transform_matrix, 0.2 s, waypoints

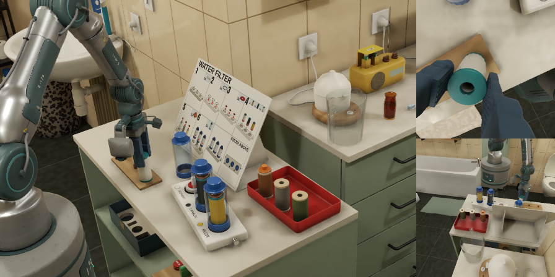R 313 434 866, 0 0 -100, -38 -93 0, 40. Base. Camera 394 -1164 1838, 7 86 -50, 99 -14 -10
matrix: 0.925 -0.379 -0.002 0.313 -0.379 -0.925 -0.002 0.434 -0.001 0.003 -1.000 0.866; gripper: 0.040
base: 0.000 0.000 0.000

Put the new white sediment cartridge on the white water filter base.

matrix: 0.925 -0.379 -0.003 0.314 -0.379 -0.925 -0.001 0.433 -0.002 0.002 -1.000 0.891; gripper: 0.000
